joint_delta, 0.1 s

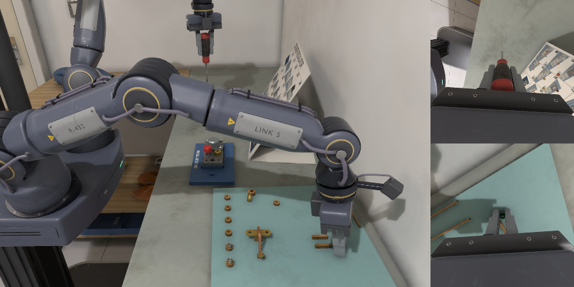R joints 1 67 -16 37 -9 65 17, 709 -300 874, 16 -7 -98, -38 -93 0, 11. L joints 13 10 1 82 -20 83 96, 429 385 1102, 1 0 -100, 96 28 1, 29. Torso joints 505. Base. Camera 498 -761 1350, -4 88 -47, 100 2 -4

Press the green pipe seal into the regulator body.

R487473499503499526502496 L500500500500500500500472
